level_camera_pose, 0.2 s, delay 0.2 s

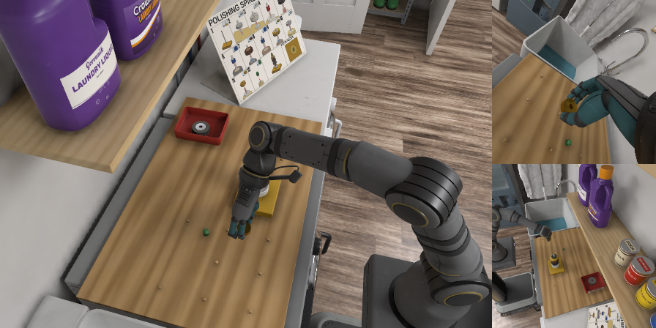R 15 751 448, 0 100 0, -52 0 -86, 25, tips 13 21 104, 20 58 105, 6 58 105. Base. Camera 902, 2 76 64, 100 -3 0
R504688362500600500448500414025t500500500i500500500m500500500 B500500500

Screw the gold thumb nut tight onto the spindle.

R510672388500600500450500413010t501515496i499493498m499493497
